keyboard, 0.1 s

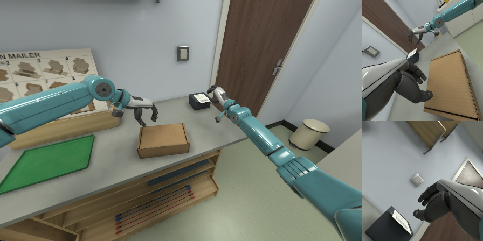R 168 321 638, -30 47 83, -24 -88 41, 23, tips 15 28 124, 21 66 126, 4 65 126. L -140 328 407, 7 100 6, -72 9 -69, 32, tips 15 -23 124, 21 -71 125, 4 -70 125. Base. Head -15 38. Camera 1344, 0 62 78, 100 0 0

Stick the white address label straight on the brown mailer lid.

R> f14 w3 x1 L> x1
